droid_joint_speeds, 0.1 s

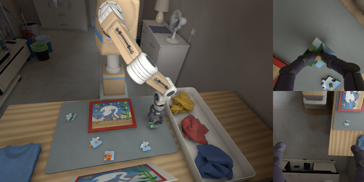R joints 164 -20 -133 72 7 83 147, 278 54 616, 0 0 -100, 0 100 0, 126, tips 0 -74 146, 0 74 147. L joints -47 70 -91 87 49 -12 31, -219 503 79, 0 1 -100, -69 72 1, 7, tips 0 12 146, 0 -12 146. Torso joints 670. Base. Camera 59 970 805, -21 -71 -68, -98 19 10

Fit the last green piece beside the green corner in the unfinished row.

[0.00, 0.00, 0.00, 0.00, 0.00, 0.00, 0.00, 0.00, 0.000, 0.000, 0.000, 0.000, 0.000, 0.000, 0.23, 0.26, 0.11, 0.65, -0.27, -0.33, -0.22, 1.00, 0.000, 0.000, 0.000, 0.000, 0.000, 0.000, 0.000, 0.000, 0.000, 0.00]
